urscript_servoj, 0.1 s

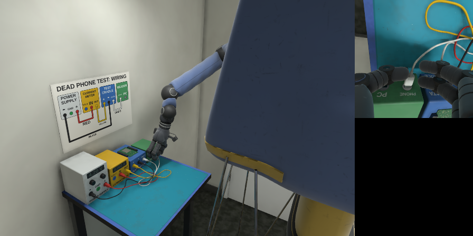R joints 71 47 -108 116 -49 -30 50, 607 -165 45, 19 19 -96, -16 97 16, 15, tips 0 -20 158, 15 18 160, -15 18 160. Torso joints 915. Camera -67 614 660, 53 -77 -35, -82 -57 1
servoj([1.2465, 0.8200, -1.8928, 2.0233, -0.8541, -0.5158, 0.8664])
rq_move(229)
set_thumb([0.000, -0.020, 0.158])
set_index([0.015, 0.018, 0.160])
set_middle([-0.015, 0.018, 0.160])
set_torso([0.915])

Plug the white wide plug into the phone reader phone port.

servoj([1.2508, 0.8190, -1.8965, 2.0194, -0.8509, -0.5116, 0.8639])
rq_move(230)
set_thumb([0.000, -0.019, 0.159])
